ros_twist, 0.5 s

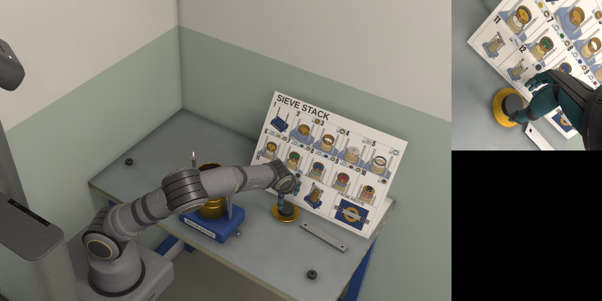R 528 -245 57, 0 0 -100, 100 -1 0, 62, tips 13 2 105, 18 77 105, 4 77 105. Base. Camera -506 -713 1207, 63 42 -65, 56 -83 1

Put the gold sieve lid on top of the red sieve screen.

twist: {linear: {x: -0.004, y: -0.001, z: -0.055}, angular: {x: 0.00, y: 0.00, z: 0.00}}
gripper: {position: 0.062}
thumb: {thumb_x: 0.000, thumb_y: 0.000, thumb_z: 0.000}
index: {index_x: 0.000, index_y: 0.000, index_z: 0.000}
middle: {middle_x: 0.000, middle_y: 0.000, middle_z: 0.000}
cmd_vel: {linear: {x: 0.000, y: 0.000}, angular: {z: 0.000}}
